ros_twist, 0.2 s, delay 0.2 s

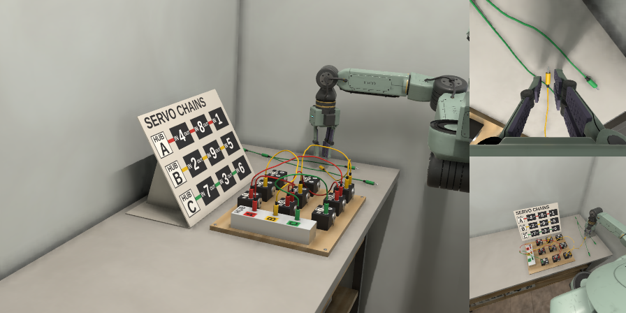R 640 -313 59, 0 0 -100, -76 -65 0, 22. Base. Camera 175 1448 604, 38 -87 -30, -91 -41 3

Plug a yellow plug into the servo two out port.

twist: {linear: {x: 0.000, y: -0.005, z: -0.064}, angular: {x: 0.03, y: 0.00, z: -0.23}}
gripper: {position: 0.022}
cmd_vel: {linear: {x: 0.000, y: 0.000}, angular: {z: 0.00}}
